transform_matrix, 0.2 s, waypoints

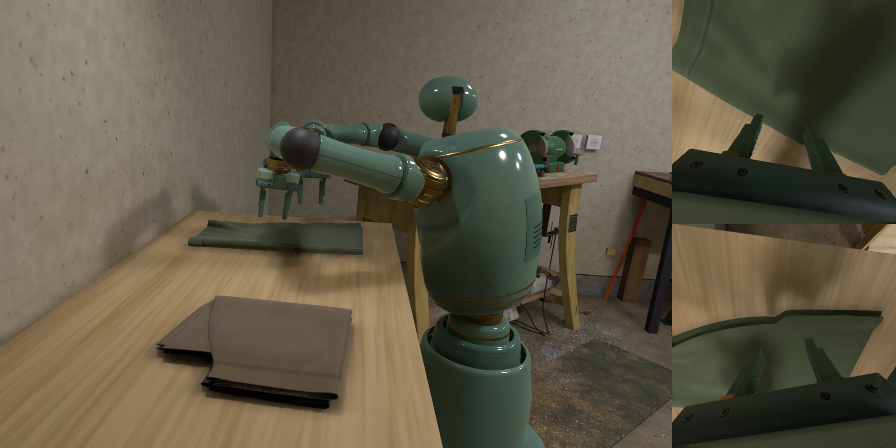R 553 90 893, -5 8 -100, -66 -75 -2, 56. L 527 311 894, 4 12 -99, -68 -73 -12, 56. Base. Camera -293 1326 1231, 50 -83 -27, -85 -53 6
right matrix: 0.745 -0.665 -0.050 0.553 -0.661 -0.746 0.077 0.090 -0.089 -0.024 -0.996 0.893; gripper: 0.056
left matrix: 0.736 -0.675 0.042 0.527 -0.675 -0.728 0.124 0.311 -0.053 -0.119 -0.991 0.894; gripper: 0.056
base: 0.000 0.000 0.000

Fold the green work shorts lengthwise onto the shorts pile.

right matrix: 0.673 -0.739 -0.027 0.561 -0.737 -0.673 0.054 0.099 -0.058 -0.017 -0.998 0.885
left matrix: 0.667 -0.744 0.033 0.508 -0.744 -0.663 0.085 0.311 -0.041 -0.082 -0.996 0.886
base: 0.000 0.000 -0.001
